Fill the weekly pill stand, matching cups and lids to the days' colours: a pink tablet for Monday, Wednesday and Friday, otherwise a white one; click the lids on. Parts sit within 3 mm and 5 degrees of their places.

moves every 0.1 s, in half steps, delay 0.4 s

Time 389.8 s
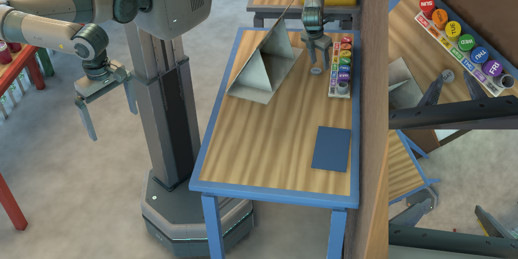C541 R417727514500600500426500433128e343657556 L596828696519597514561499420059e598714754

hold
hold
hold
hold
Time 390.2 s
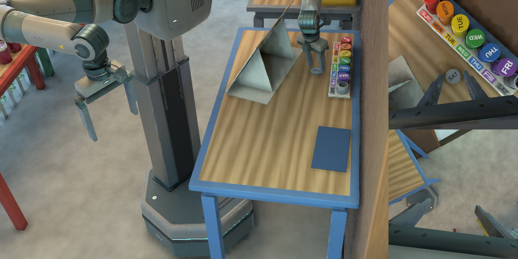C541 R418727514500600500426500433128e343657556 L594833699519597514561500421059e597716755

hold
L499498498
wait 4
L497508503e505500491
L497516503
L497522505
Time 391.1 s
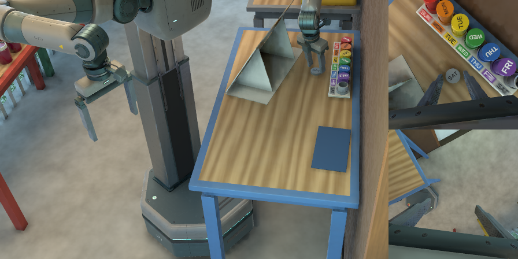C541 R418727514500600500426500433128e343657556 L594833699519597514561500421059e597716755

L498520504
L498516504
L500508503
hold
hold
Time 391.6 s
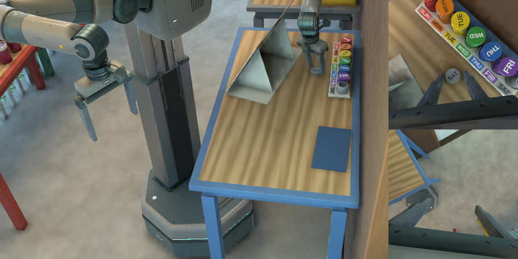C541 R418727514500600500426500433128e343657556 L594834699519597514561500421059e598716753

L498500501500500500477
hold
hold
hold
